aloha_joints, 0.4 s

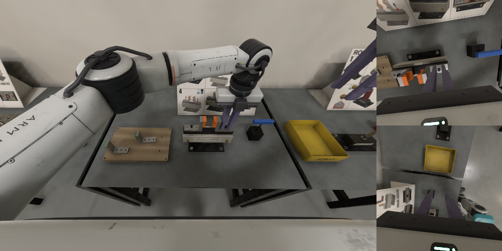R joints 146 63 -130 90 -67 102 -68, 427 -422 1158, 0 0 -100, -100 1 0, 40. L joints 92 -18 -92 54 -87 89 -109, 451 -151 972, -1 0 -100, -1 -100 0, 16. Torso joints 402. Base. Head 0 52. Camera 145 0 1364, 62 0 -79, 0 -100 0
[1.603, -0.310, -1.603, 0.943, -1.517, 1.558, -1.900, 0.12, 2.555, 1.097, -2.277, 1.574, -1.171, 1.772, -1.195, 0.31, 0.402, 0.000, 0.000, 0.000, -0.001, 0.908]

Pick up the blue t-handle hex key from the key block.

[1.624, -0.308, -1.589, 0.949, -1.506, 1.575, -1.894, 0.12, 2.556, 1.097, -2.277, 1.575, -1.171, 1.772, -1.195, 0.31, 0.402, 0.000, 0.000, 0.000, -0.002, 0.906]
